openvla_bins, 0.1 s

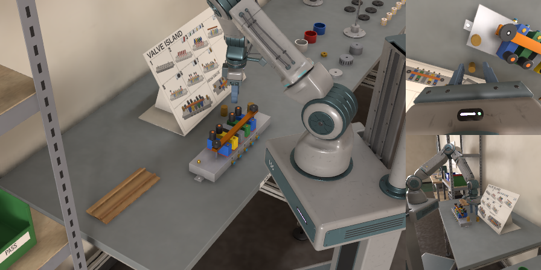R 108 -134 1889, 0 79 62, -14 61 -78, 43. Base. Camera 1148, 0 -79 -62

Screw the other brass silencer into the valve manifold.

121 128 131 128 104 109 101 128 128 128
